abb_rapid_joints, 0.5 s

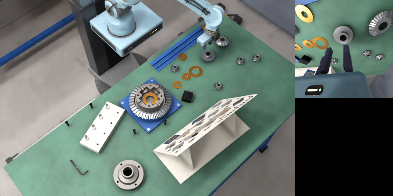R joints -2 34 29 98 -37 62 22, 540 191 104, -1 0 -100, 0 100 0, 30. Torso joints 487. Base. Camera 1175 -712 1453, -39 30 -87, 66 75 -4
MoveAbsJ [-1.8,34.4,29.0,98.4,-36.8,61.8,22.2], vmax, fine, tool0;
g_MoveTo 30.0;
Set_torso [487.5];
Set_base [0.0,0.0,0.0];

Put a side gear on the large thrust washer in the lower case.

MoveAbsJ [-13.0,39.4,27.4,90.5,-38.2,64.5,29.3], vmax, fine, tool0;
g_MoveTo 35.0;
